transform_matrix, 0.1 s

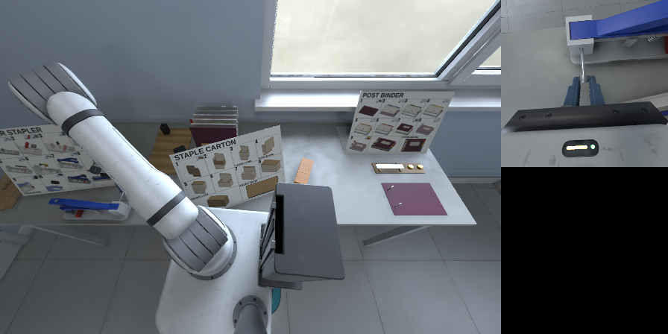R 504 -218 55, -3 49 -87, 100 7 1, 14. Base. Head -85 58. Camera -70 81 793, 5 -53 -85, -100 -9 0
matrix: -0.067 0.997 -0.032 0.504 0.869 0.074 0.490 -0.218 0.491 0.005 -0.871 0.055; gripper: 0.014
base: 0.000 0.000 0.000
head: -1.483 1.011

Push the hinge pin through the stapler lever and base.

matrix: -0.065 0.997 -0.031 0.503 0.866 0.072 0.494 -0.216 0.495 0.006 -0.869 0.056; gripper: 0.000
